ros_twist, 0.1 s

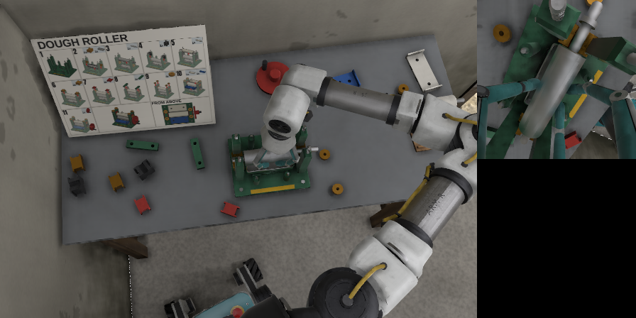R 394 -313 80, 1 3 -100, -93 38 1, 35, tips 0 -33 200, 15 12 200, -14 14 200. Base. Camera 108 -70 1179, 28 -14 -95, -46 -89 0

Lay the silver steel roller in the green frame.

twist: {linear: {x: -0.002, y: -0.001, z: -0.004}, angular: {x: 0.00, y: 0.00, z: 0.00}}
gripper: {position: 0.020}
thumb: {thumb_x: 0.000, thumb_y: 0.000, thumb_z: 0.000}
index: {index_x: 0.000, index_y: 0.000, index_z: 0.000}
middle: {middle_x: 0.000, middle_y: 0.000, middle_z: 0.000}
cmd_vel: {linear: {x: 0.000, y: 0.000}, angular: {z: 0.00}}
